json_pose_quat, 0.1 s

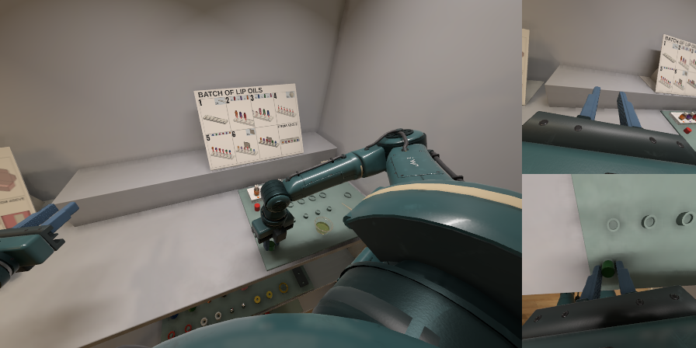R 314 -259 33, 0 0 -100, -16 -99 0, 27. L 562 141 244, 86 -50 -14, -50 -86 0, 32. Base. Head -37 38. Camera 98 -53 537, 63 -48 -61, -61 -79 0
{"right": {"position": [0.314, -0.259, 0.033], "rotation": [0.001, -0.997, 0.081, -0.002], "gripper": 0.027}, "left": {"position": [0.562, 0.141, 0.244], "rotation": [0.172, 0.729, -0.195, 0.633], "gripper": 0.032}, "base": [0.000, 0.000, 0.000], "head": [-0.654, 0.659]}

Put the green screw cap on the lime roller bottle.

{"right": {"position": [0.314, -0.259, 0.032], "rotation": [0.002, -0.997, 0.081, -0.002], "gripper": 0.013}, "head": [-0.652, 0.659]}
